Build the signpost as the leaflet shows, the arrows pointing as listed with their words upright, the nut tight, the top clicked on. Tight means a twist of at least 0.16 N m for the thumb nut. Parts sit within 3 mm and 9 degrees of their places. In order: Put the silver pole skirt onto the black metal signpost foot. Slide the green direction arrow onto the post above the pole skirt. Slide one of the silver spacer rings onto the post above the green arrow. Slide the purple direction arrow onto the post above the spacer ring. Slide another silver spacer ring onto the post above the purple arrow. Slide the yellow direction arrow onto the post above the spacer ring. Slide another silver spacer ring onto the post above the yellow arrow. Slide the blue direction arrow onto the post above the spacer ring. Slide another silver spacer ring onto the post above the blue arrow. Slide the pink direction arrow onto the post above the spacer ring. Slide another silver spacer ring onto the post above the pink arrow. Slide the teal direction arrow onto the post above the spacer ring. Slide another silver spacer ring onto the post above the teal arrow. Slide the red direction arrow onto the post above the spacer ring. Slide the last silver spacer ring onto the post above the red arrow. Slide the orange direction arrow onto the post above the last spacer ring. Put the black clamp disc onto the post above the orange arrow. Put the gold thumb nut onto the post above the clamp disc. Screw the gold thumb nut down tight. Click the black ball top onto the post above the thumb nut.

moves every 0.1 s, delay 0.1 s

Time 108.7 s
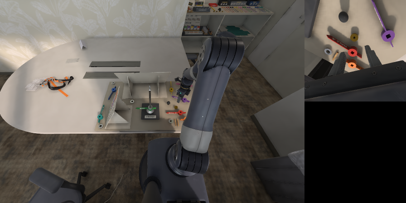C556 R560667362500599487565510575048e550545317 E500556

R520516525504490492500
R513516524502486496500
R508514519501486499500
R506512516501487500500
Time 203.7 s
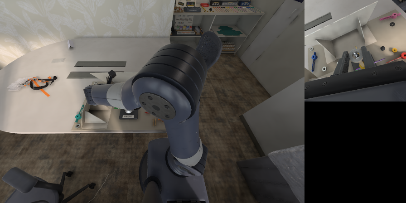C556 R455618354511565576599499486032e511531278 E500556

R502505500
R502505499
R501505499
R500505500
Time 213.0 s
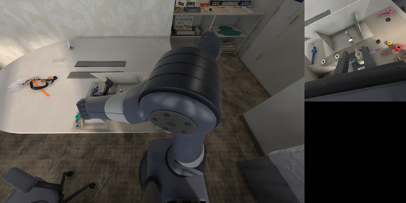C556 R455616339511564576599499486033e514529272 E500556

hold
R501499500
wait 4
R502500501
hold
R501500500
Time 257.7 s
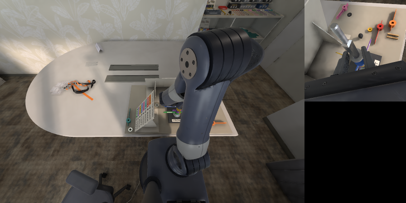C557 R554649349562568540555500417032e527531295 E500556

R501505500
R500505500
R500505500
R500505499
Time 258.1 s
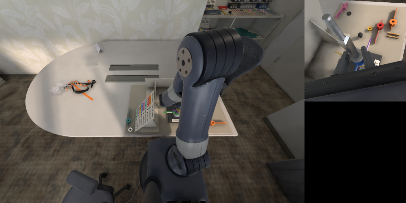C557 R554651349562568540555500417032e526533298 E500556

R501506499
R501506500
R501505500
R500505500
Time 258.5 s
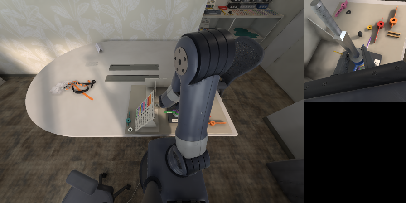C557 R554654349562568540555500417032e526534300 E500556

R500506499
R500506500
R501505500
R501505500
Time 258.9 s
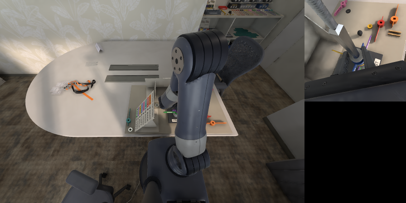C557 R554656349562568540555500417032e525536303 E500556

R501505499
R500505499
R500506499
R500505500
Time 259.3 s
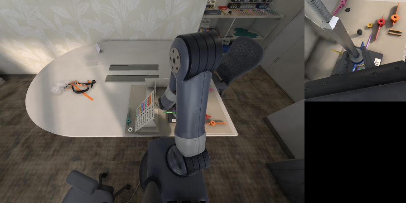C557 R554659349562568540555500417032e524537306 E500556

R501503500
hold
R501500500500500500500
hold
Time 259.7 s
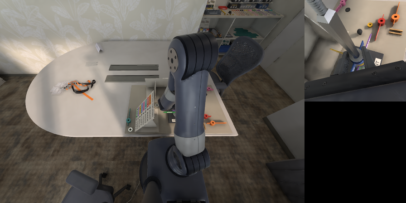C557 R554659350562567541555500417032e523538307 E500556

hold
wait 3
R500500500500500500516
hold
hold
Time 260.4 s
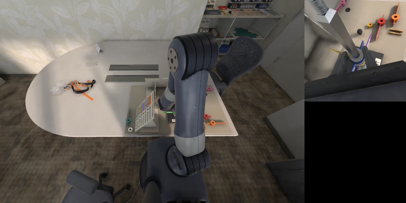C557 R553660350562567541555500417046e523538307 E500556

R501500499
hold
hold
R498494497
R494488495
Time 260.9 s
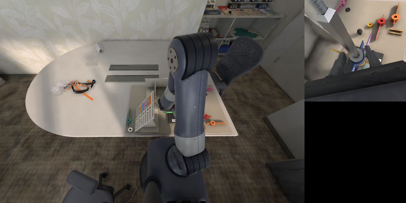C557 R553659349562567541555500417048e523537306 E500556

R490481492
R488476491
R488467490501503500500
R490460491501505500500
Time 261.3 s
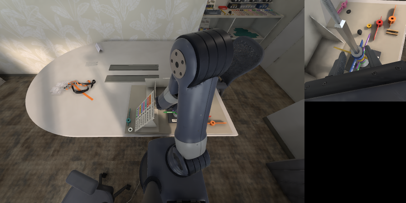C557 R548648346563567540554500416048e524531292 E500556

R494458493500507501500
R498456496500509501500
R499457498499509503500
R499459498497508505494
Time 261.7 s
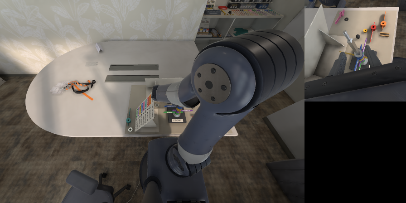C557 R546629344565569533544502410048e532525274 E500556

R499463498496506506500
R499469498497504506490
R500474498497502506500
R500479499497501505495
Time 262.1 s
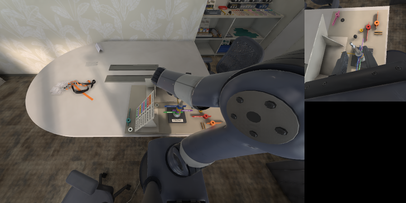C557 R545615342560576525538500407038e537524263 E500556

R499485500498501504500
R500490500499501503500
hold
hold
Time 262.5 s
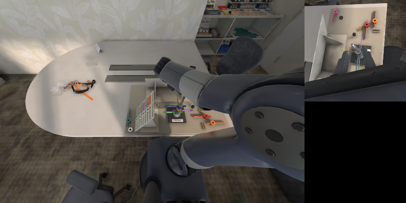C557 R545610342557579523537500407033e539524260 E500556

hold
B500498500
B500491500
B500481500
B500471500
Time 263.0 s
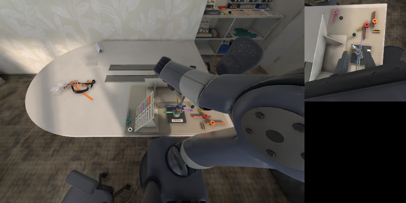C557 R547610342557579523537500407033e542524260 E500556

B500462500
B501455500
B501448500
B500442500
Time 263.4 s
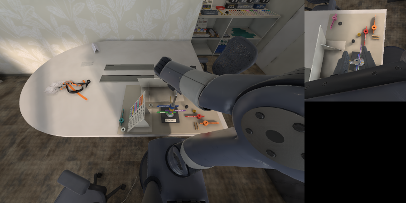C556 R551608343557579523537500407033e548522260 E500556

B500437500
B501434499
B501431499
B500431500
